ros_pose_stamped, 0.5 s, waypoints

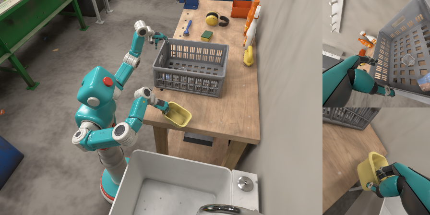R 363 103 985, 8 7 -99, 98 17 9, 5, tips 11 22 82, 15 39 83, 3 36 83, -8 32 81, -18 36 73. L 268 448 1123, 13 12 -98, -75 -63 -18, 60, tips 10 4 82, 16 -65 83, 4 -66 83, -7 -27 43, -14 -26 39. Camera 548 -521 1802, -20 61 -77, 97 24 -5
right_pose: {position: {x: 0.3630, y: 0.1031, z: 0.9850}, orientation: {x: 0.642, y: 0.765, z: 0.051, w: 0.009}}
right_gripper: {position: 0.0053}
right_thumb: {thumb_x: 0.0108, thumb_y: 0.0220, thumb_z: 0.0819}
right_index: {index_x: 0.0149, index_y: 0.0388, index_z: 0.0828}
right_middle: {middle_x: 0.0026, middle_y: 0.0356, middle_z: 0.0826}
right_ring: {ring_x: -0.0082, ring_y: 0.0322, ring_z: 0.0807}
right_little: {little_x: -0.0177, little_y: 0.0355, little_z: 0.0728}
left_pose: {position: {x: 0.2685, y: 0.4482, z: 1.1234}, orientation: {x: -0.903, y: 0.421, z: -0.036, w: 0.081}}
left_gripper: {position: 0.0599}
left_thumb: {thumb_x: 0.0098, thumb_y: 0.0042, thumb_z: 0.0822}
left_index: {index_x: 0.0157, index_y: -0.0655, index_z: 0.0832}
left_middle: {middle_x: 0.0040, middle_y: -0.0657, middle_z: 0.0829}
left_ring: {ring_x: -0.0068, ring_y: -0.0269, ring_z: 0.0431}
left_little: {little_x: -0.0139, little_y: -0.0261, little_z: 0.0391}

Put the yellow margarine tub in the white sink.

right_pose: {position: {x: 0.3726, y: 0.0196, z: 0.9827}, orientation: {x: 0.777, y: 0.628, z: 0.029, w: -0.022}}
right_gripper: {position: 0.0000}
right_thumb: {thumb_x: 0.0089, thumb_y: 0.0434, thumb_z: 0.0719}
right_index: {index_x: 0.0132, index_y: 0.0259, index_z: 0.0770}
right_middle: {middle_x: 0.0030, middle_y: 0.0298, middle_z: 0.0796}
right_ring: {ring_x: -0.0077, ring_y: 0.0290, ring_z: 0.0794}
right_little: {little_x: -0.0201, little_y: 0.0350, little_z: 0.0725}
left_pose: {position: {x: 0.2685, y: 0.4483, z: 1.1233}, orientation: {x: -0.903, y: 0.421, z: -0.036, w: 0.081}}
left_thumb: {thumb_x: 0.0099, thumb_y: 0.0050, thumb_z: 0.0822}
left_index: {index_x: 0.0158, index_y: -0.0648, index_z: 0.0831}
left_middle: {middle_x: 0.0040, middle_y: -0.0656, middle_z: 0.0830}
left_ring: {ring_x: -0.0069, ring_y: -0.0269, ring_z: 0.0432}
left_little: {little_x: -0.0137, little_y: -0.0262, little_z: 0.0390}
